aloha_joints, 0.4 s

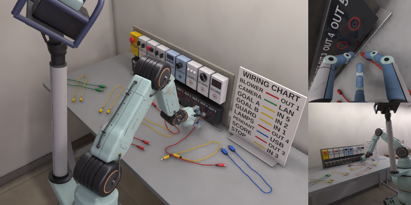R joints -23 37 111 15 -33 169, 593 235 40, 79 21 -57, -55 -15 -82, 29, tips 0 -23 147, 20 11 147, -19 11 147. Torso joints 230. Base. Camera -272 -687 1044, 45 67 -59, 83 -56 -1
[-0.395, 0.643, 1.938, 0.261, -0.576, 2.943, 0.21, 0.000, -0.023, 0.147, 0.020, 0.011, 0.147, -0.019, 0.011, 0.147, 0.230, 0.000, 0.000, 0.000]

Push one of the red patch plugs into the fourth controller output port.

[-0.394, 0.653, 1.926, 0.261, -0.575, 2.943, 0.21, 0.000, -0.022, 0.147, 0.019, 0.011, 0.147, -0.019, 0.011, 0.147, 0.230, 0.000, 0.000, 0.000]
